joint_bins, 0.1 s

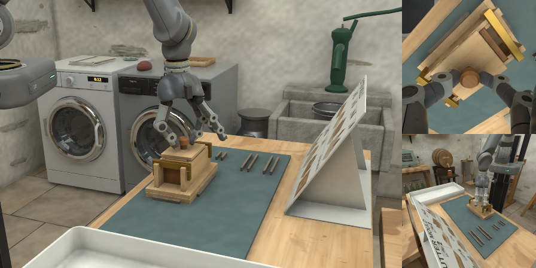R joints -25 33 -28 122 26 34 -64, 519 4 137, 5 2 -100, 90 43 5, 24, tips 0 -24 175, 30 107 171, 0 23 177, -30 100 175. Torso joints 863. Base. Camera 570 -1037 502, 0 95 -32, 100 0 -1

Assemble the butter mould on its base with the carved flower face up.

127 129 127 128 131 128 126 15 128 128 128 128 128 128 128 128 128 128 128 128 128 128 128 128
